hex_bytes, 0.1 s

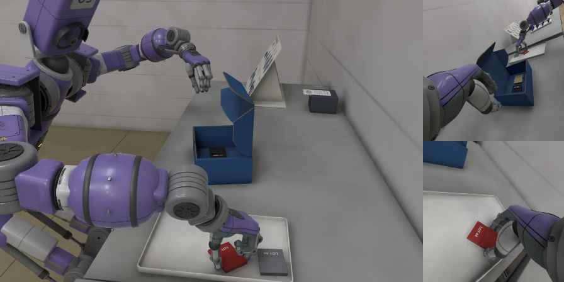R 46 502 547, 1 100 0, 86 -1 52, 48, tips 14 13 124, 24 75 125, 6 75 125, -10 41 63. L -35 335 1171, 20 94 -28, -55 34 76, 26, tips 15 -26 124, 24 -67 125, 6 -67 125, -10 -40 66. Base. Camera 1300, 0 41 91, 100 -1 0

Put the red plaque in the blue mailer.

80780179E800800800A978008127FE8008008008027F3803800800800800800800800800800BAE800800800800800800800800800800800800800800800
